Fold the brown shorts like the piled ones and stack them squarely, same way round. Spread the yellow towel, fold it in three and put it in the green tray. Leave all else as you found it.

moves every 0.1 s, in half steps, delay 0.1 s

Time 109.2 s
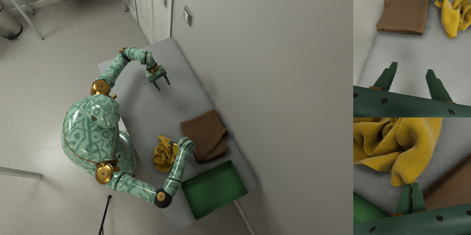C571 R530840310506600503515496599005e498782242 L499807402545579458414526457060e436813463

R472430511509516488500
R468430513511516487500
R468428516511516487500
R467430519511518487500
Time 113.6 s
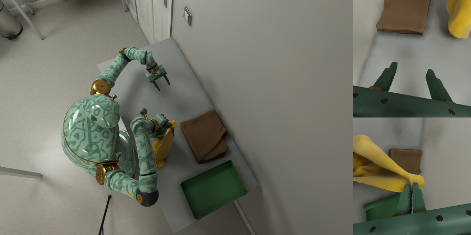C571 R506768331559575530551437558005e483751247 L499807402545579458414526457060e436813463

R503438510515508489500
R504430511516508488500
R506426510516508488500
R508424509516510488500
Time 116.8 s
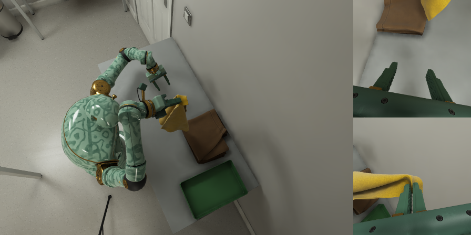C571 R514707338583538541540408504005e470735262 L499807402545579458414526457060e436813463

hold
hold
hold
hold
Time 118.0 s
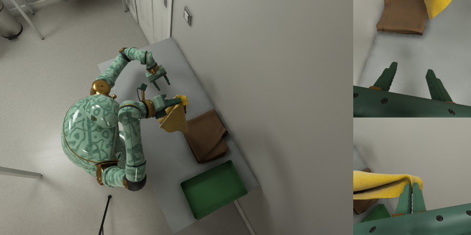C571 R514707338583538541540408504005e470735262 L499807402545579458414526457060e436813463

hold
hold
hold
hold
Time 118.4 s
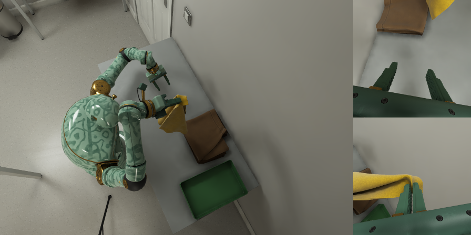C571 R513707338583538541540408504005e470735262 L499807402545579458414526457060e436813463

hold
hold
hold
hold
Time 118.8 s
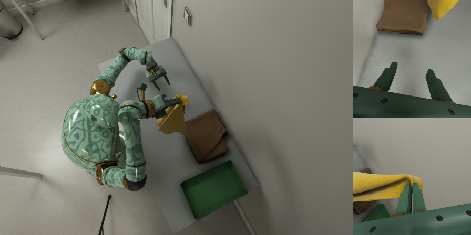C571 R513707338583538541540408504005e470735262 L499807402545579458414526457060e436813463

L496492498496500500530
L490486494493502499500
L486478492489502501500
L482470489485502502500
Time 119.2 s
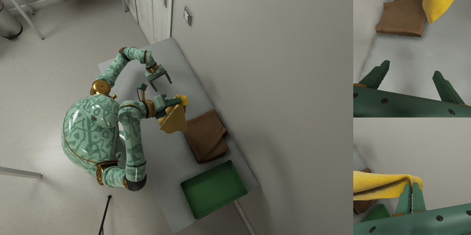C571 R513707338583538541540408504005e470735262 L497804401544577454413524456090e436812463

L478462485481502499500
L475458484479502500500
L473454485478502501500
L473454485475504500500e494502501
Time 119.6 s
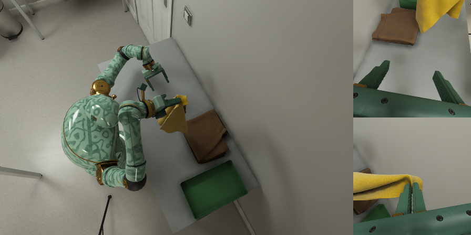C571 R513707338583538541540408504005e470735262 L493796398543571444413517455090e434811464

L474456483475504500500
L474456483478502501500
L472454484478502501500
R497498499 L473454485477504499500
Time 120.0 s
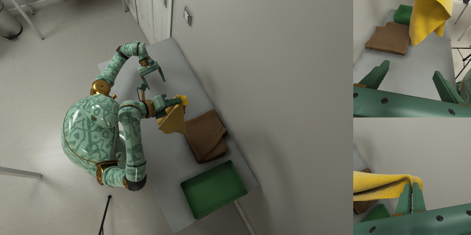C571 R514707338583538541540408504005e470735262 L486785395541558430411507454090e432810465

L479460487479504500500
L481466488482502501500
L485474490487502501500
L488482495491502500500
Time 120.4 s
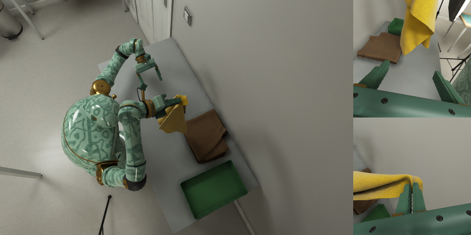C571 R513707338583538541540408504005e470735262 L482778392540549422411501455090e431810465

L494488497
L497496499497500499500
hold
hold
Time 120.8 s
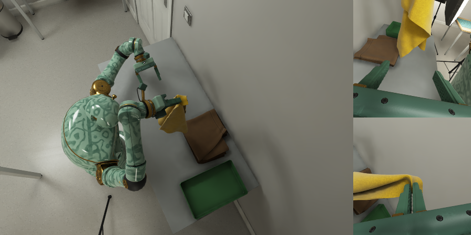C571 R513707338583538541540408504005e470735262 L482777392539547421410500455090e430811465

L499498498
hold
hold
hold
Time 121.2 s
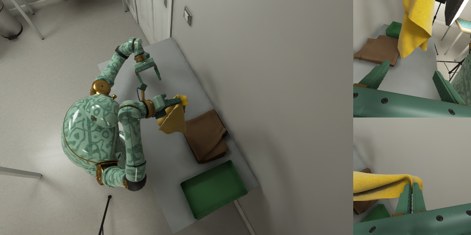C571 R513707338583538541540408504005e470735262 L482777392539547421410500456090e431811465

hold
hold
hold
hold
hold
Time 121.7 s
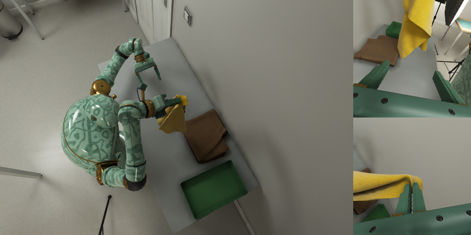C571 R513707338583538541540408504005e470735262 L482777392539547421410500456090e431811465

hold
hold
hold
hold
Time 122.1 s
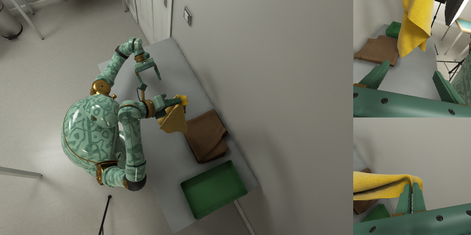C571 R513707338583538541540408504005e470735262 L482777392539547421410500456090e431811465

hold
hold
hold
R497498499500496500500 L500500500500500500470
R496500500500492500500 L500500500500502500500
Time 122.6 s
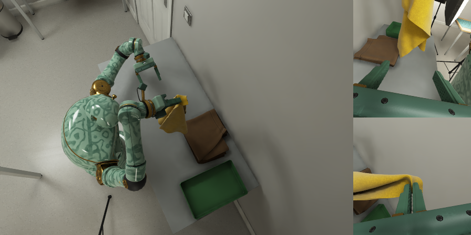C571 R513707338583538541540408504005e470735262 L482777392539547421410500456090e431811465

R497500502502488499500
R495502503502482499500 L499500498499504498500
R492502502500478500500 L500498500499504498500
R492502502500476500500 L500498500497504499500
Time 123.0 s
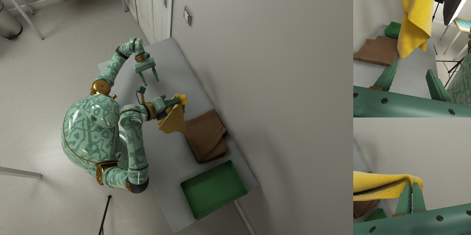C571 R513707338578538550539408508005e473737260 L482777392538546420409500458060e431811465

R490502503500474500500 L500500500497506499500
R489502504500474500500 L500500500497506499500
R491502505500474500500 L499500498498506501500
R490504506500472500500 L497498499500506500500
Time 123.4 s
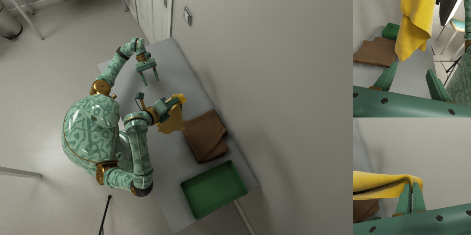C571 R511708339565538566536408517005e478742256 L482777392534544417408500462060e432813464

R489504504502472499500 L498498501499506498500e510508494
R490502503502474499500e525524500 L500498500497504499500
R490504503500474500500 L500500500497504499500
R490504506500474500500 L500500500497506499500
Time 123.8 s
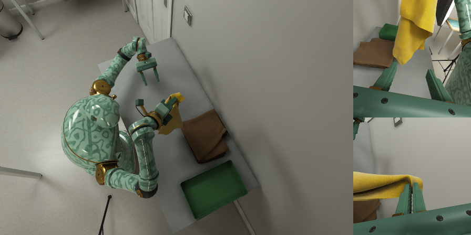C571 R509709340551537578532408523005e483747255 L482777392531543415406500465060e434814463

R490502506501474502500 L499498498499506498500
R489504504501474502500 L497498499499506498500
R489504504500474500500 L497500499497506499500
R489504504500474500500
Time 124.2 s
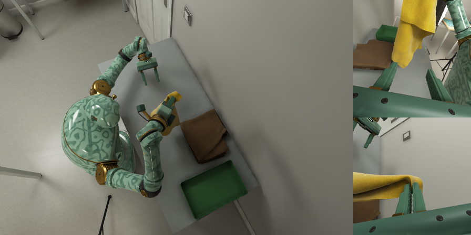C571 R507710341535537586527408529005e487751256 L482777392528541413405500470060e435815463

R489504504500472500500 L500498500498504501500
R489504504500474500500 L497498499497506499500
R489504504500474500500 L497498499499506498500
R489504504500474500500 L498498501499506498500
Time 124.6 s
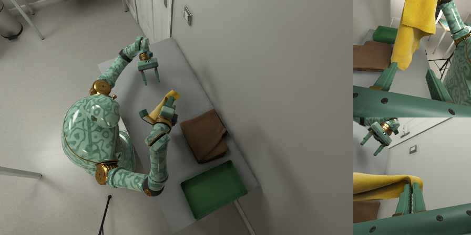C571 R504711342517537591521408534005e490754258 L482777392524540412404500473060e436816462

R489504504500474500500 L500498500497506499500
R490504506500474500500 L497498499
R487504505500474500500 L497498499498504501500
R486504503500474500500 L497498499497506499500
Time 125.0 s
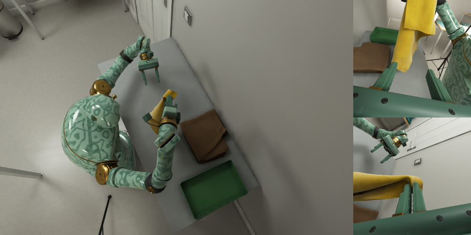C571 R503712343501537593514408537005e491756260 L482776392522539410403500476060e436817462

R487504505500474500500 L497498499497506499500e528520480
R490504506500474500500 L498498501e544530468
R489504504500474500500 L501498502498502501500e526518481
R487504505500474500500 Le500500500
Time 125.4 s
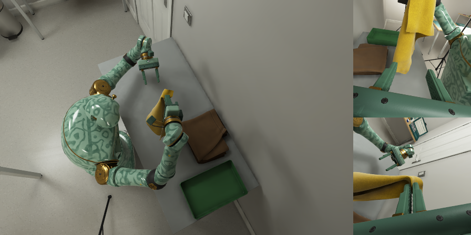C571 R500713344481537591506408539005e493757265 L482776393518537409402500480060e442821458

R485504506500474500500 L498498501499502498500
R487504505500474500500 L499498498
R489504504500474500500
R489504504500474500500 L500498500497500499500
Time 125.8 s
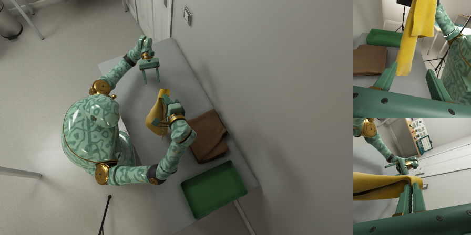C571 R498714345463537585498408539005e493756270 L482776392518536409402500481060e442821458

R486504503500476500500 L501498502e508510493
R489504504500480500500 L502498503497502499500e516514488
R492502502500486500500 Le513510490
R494500501500490500500 L500498500498500501500
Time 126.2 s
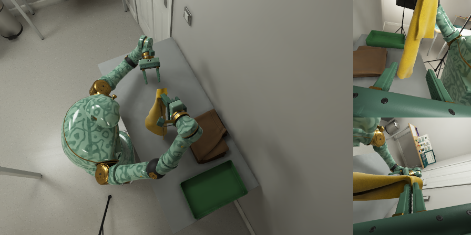C571 R496715346451537579492408538005e492754276 L483776393517534408402500482060e444823456

hold
hold
hold
hold
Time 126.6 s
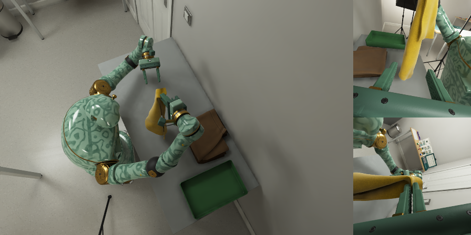C571 R496715346449537578492408538005e491754277 L483776393517534408402500482060e444823456

hold
hold
hold
hold
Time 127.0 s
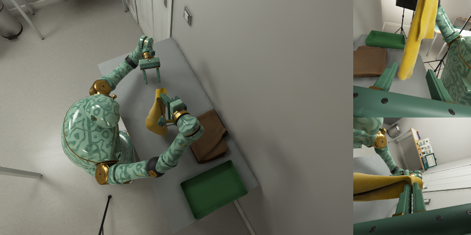C571 R496715346449537578492408538005e491754277 L483776393517534408402500482060e444823456

hold
hold
hold
hold
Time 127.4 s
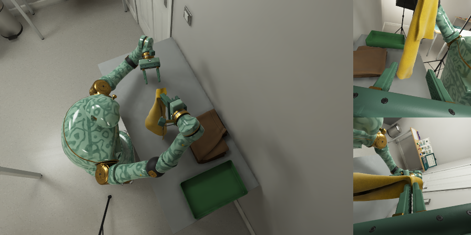C571 R496715346449537578492408538005e491754277 L483776393517534408402500482060e444823456

hold
hold
hold
hold
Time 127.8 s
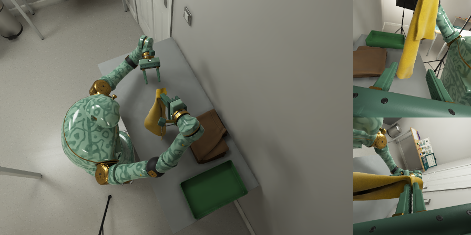C571 R496715346449537578492408538005e491754277 L483776393517534408402500482060e444823456

hold
L501498493500502500474
L502498487
L505496481497504499500
L507494475
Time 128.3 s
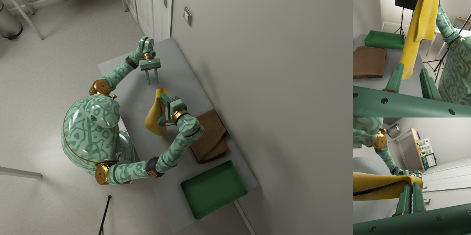C571 R496715346449537578492408538005e491754277 L484776391515533407401500483034e446823455

L510494469497506499500
L510492465495508498500
L512492464493508499500
L512492464495506498500
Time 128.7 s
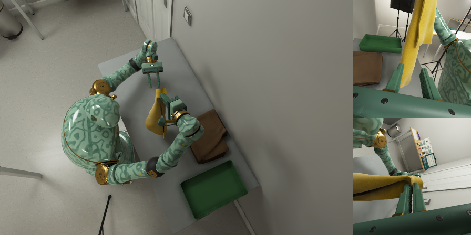C571 R496715346449537578492408538005e491754277 L486774383511530405401499489034e452824450

L511492462495506498500
L511492462496508500500e532506468
L512492464496508500500
L512494464495506498500
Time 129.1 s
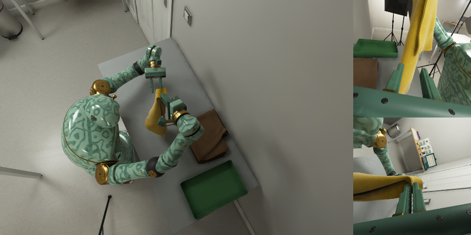C571 R496715346449537578492408538005e491754277 L489773375505527404400499494034e459824443

L509494467496506498500
L508494473497504499500
L506494478497504499500
L504496486
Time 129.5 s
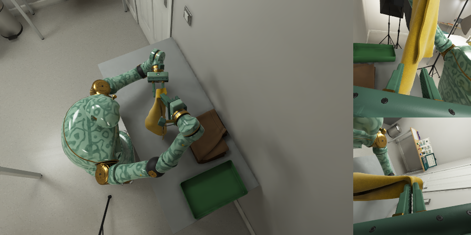C571 R496715346449537578492408538005e491754277 L491772369501525403400500498034e463824439

L502498495
L499498498498500501500
hold
hold
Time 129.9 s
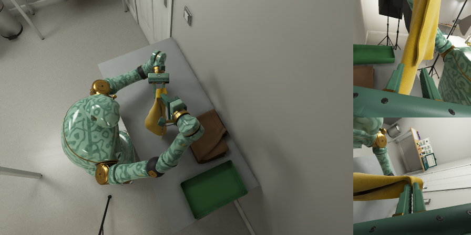C571 R496715346449537578492408538005e491754277 L492772368501524403400500499034e464825438

L495500496
L493500492
L491500489
L488500484
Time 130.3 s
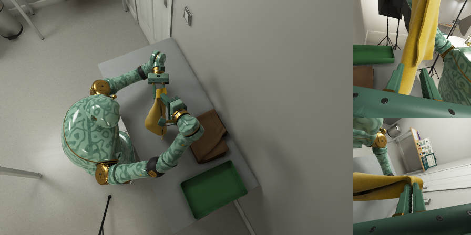C571 R496715346449537578492408538005e491754277 L491772367501524403400500499034e464825438

L488500479
L489502476
L491502475
L491502475e511508482
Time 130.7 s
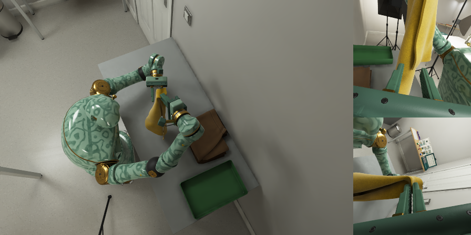C571 R496715346449537578492408538005e491754277 L489772362501524403400499499034e465826436

L492504474
L495506475
L496504477
L495504480
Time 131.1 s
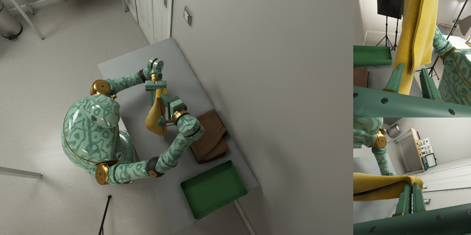C571 R496715346449537578492408538005e491754277 L488774357501524403400499499034e467827432

L498504485
L500502491
L500500496
hold
